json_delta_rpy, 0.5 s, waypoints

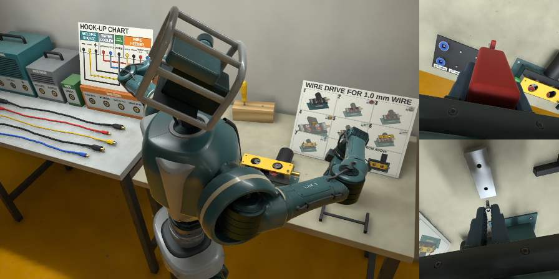R 525 31 66, -22 25 -94, -74 -67 -1, 8. L 251 419 291, 0 0 -100, 78 -63 0, 42. Base. Camera -175 -689 1045, 27 73 -63, 91 -41 -8

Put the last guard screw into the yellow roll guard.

{"right": {"position": {"x": -67.6, "y": 61.0, "z": 87.3}, "rotation": {"roll": 0.9, "pitch": 1.1, "yaw": 0.0}, "grip": 0.06}, "left": {"position": {"x": -0.2, "y": 0.0, "z": 1.0}, "grip": 0.23}, "base": {"forward": -0.1, "left": 0.0, "turn_left": 0.0}}
